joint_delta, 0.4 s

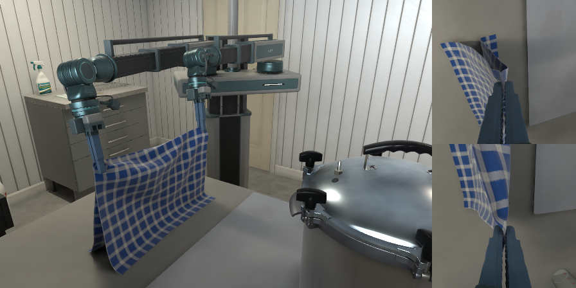R joints 31 201 203 12 -84 23, 789 -555 270, 19 12 -97, 79 57 23, 3. L joints -47 79 109 -14 -79 -1, 525 -254 275, 30 2 -95, 71 66 24, 2. Torso joints 774. Camera 1536 -403 597, -92 18 -35, 20 98 -1

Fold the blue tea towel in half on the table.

R529495495632556486503 L499510510361495458499
